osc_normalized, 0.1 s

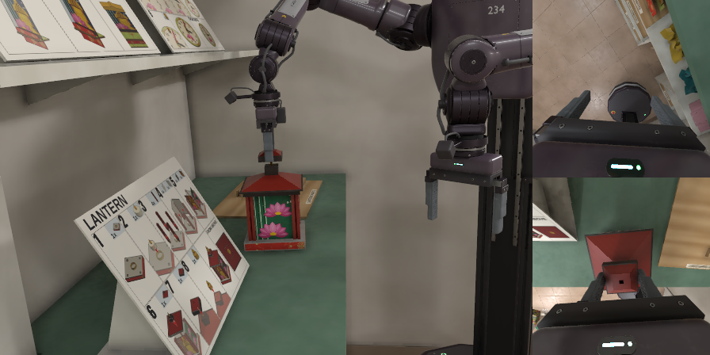R 504 -357 227, 0 0 -100, -73 -68 0, 57. L 503 144 160, 0 0 -100, 0 -100 0, 110. Base. Camera 1336 541 479, -65 -72 -25, -73 68 -7

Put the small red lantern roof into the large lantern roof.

[-0.001, 0.002, -0.017, 0.000, 0.000, 0.000, 0.13, 0.000, 0.000, 0.000, 0.000, 0.000, 0.000, -1.00, 0.000, 0.000, 0.000]
